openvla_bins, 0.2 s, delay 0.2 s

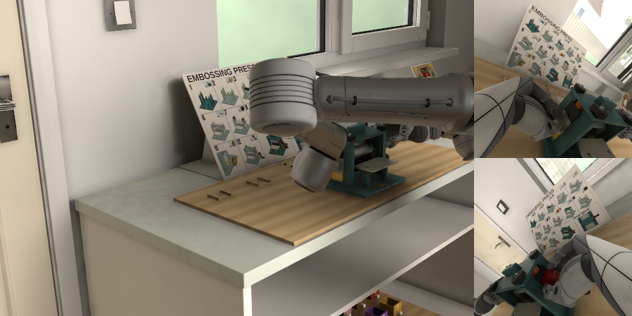R 360 -41 1568, -70 45 -55, -68 -19 71, 28, tips 15 30 133, 26 73 135, 7 75 135, -11 44 68. L 224 20 1459, 69 15 71, 68 19 -71, 5, tips 17 -40 134, 25 -62 135, 7 -61 135, -11 -43 71. Base. Camera 1281, -3 -96 -29

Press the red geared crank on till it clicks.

130 128 130 128 128 128 32 128 126 129 128 128 128 128 128 128 128 129 126 128 128 128 128 128 128 20 128 128 128 128 128 128 128 128 128 128 128 128 128 128 128
